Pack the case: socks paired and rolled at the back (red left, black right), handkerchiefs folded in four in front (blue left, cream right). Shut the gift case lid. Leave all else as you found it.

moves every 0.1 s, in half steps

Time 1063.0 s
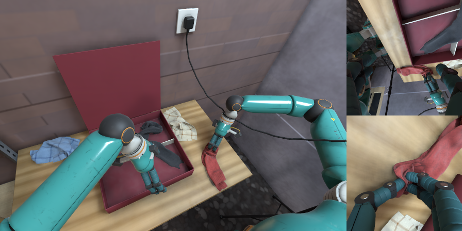C548 R562669356482594470453465419001t500492643i512510645m488510645e646604361 L500627307537593505485500599110t500564646i512437647m488437647e448587237

R496480496524498487500
R496484492520498488500i500496498m500495498
R496486492518496488500
R496486492518496488500
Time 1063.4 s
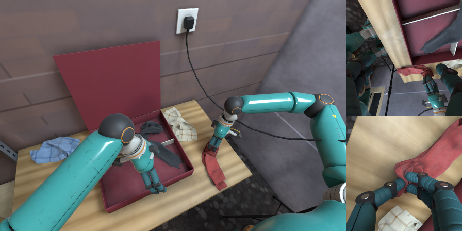C548 R562665355491599486453483414000t500492643i512510645m488510645e641598361 L500627307537593505485500599110t500564646i512437647m488437647e448587237

R498490494512498492500i500496499
R500496498504498498500
hold
hold
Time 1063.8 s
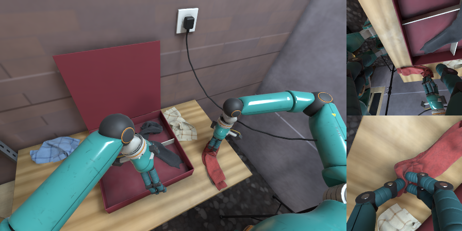C548 R562664354494599491453489412000t500492643i512510645m488510645e639596361 L500627307537593505485500599110t500564646i512437647m488437647e448587237

R498492498512496494500m500494498
R496486494524494489500
R496484492530492485500i500495498
R498484492530490485500
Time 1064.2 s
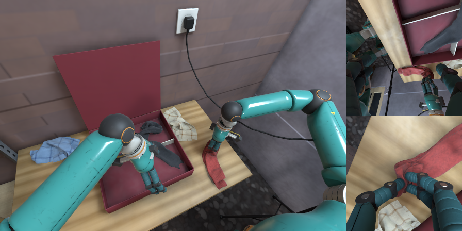C548 R561662354501600505457505410000t500492643i512510645m488509645e634593361 L500627307537593505485500599110t500564646i512437647m488437647e448587237

R498484492528490487500e460470493
R496486490530490489500
R496488488530490489500t500506497
R496490486530488487500
